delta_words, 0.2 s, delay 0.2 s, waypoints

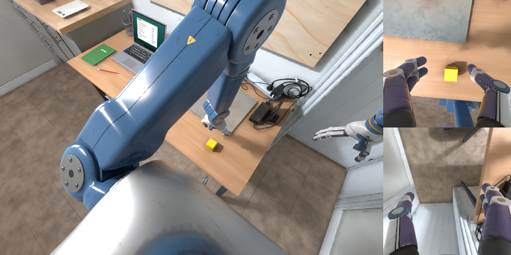R 541 565 238, 0 100 0, -77 0 63, 126, tips 0 -75 146, 12 74 147, -12 74 147. L 106 654 370, 13 97 22, 79 4 -61, 77, tips 0 48 145, 12 -47 147, -12 -47 146. Camera 767, -1 87 50, 100 1 0

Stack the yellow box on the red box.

R right 1 tipaway 0 L left 12 down 19 near 37 tipnear 1 tipright 1 open 1t500500500i500500500m500500500
